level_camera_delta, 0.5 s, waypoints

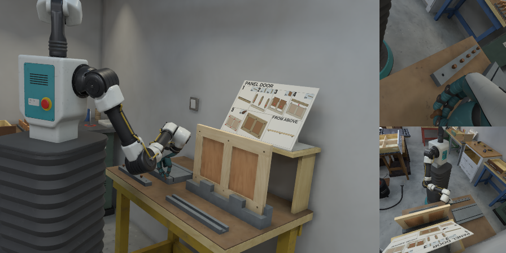R -80 534 1497, 15 99 -1, -86 13 50, 2, tips 15 37 124, 24 57 126, 6 51 124, -10 41 58, -22 41 52. Base. Camera 607, 1 19 98, 100 -8 0

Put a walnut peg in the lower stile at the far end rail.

R632528413473491463498t503512496i497489496m499496499r499501498l500501499 B500500500
